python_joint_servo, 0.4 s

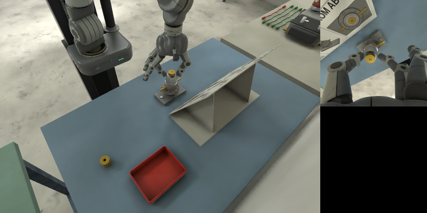R joints -16 6 11 115 -22 69 131, 457 184 148, 1 -2 -100, -54 -84 1, 38, tips 0 -39 176, 30 100 174, 0 23 178, -30 101 174. Torso joints 668. Camera 878 -165 631, -49 35 -80, 57 82 1
arm.servo_j([-0.272, 0.109, 0.185, 2.008, -0.377, 1.205, 2.285])
arm.gripper.move(0.038)
arm.move_thumb(0.000, -0.039, 0.176)
arm.move_index(0.030, 0.100, 0.174)
arm.move_middle(0.000, 0.023, 0.178)
arm.move_ring(-0.030, 0.101, 0.174)
torso.move(0.668)

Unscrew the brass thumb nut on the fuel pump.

arm.gripper.move(0.057)
arm.move_thumb(0.000, -0.041, 0.176)
arm.move_index(0.030, 0.124, 0.158)
arm.move_middle(0.000, 0.038, 0.178)
arm.move_ring(-0.030, 0.124, 0.158)
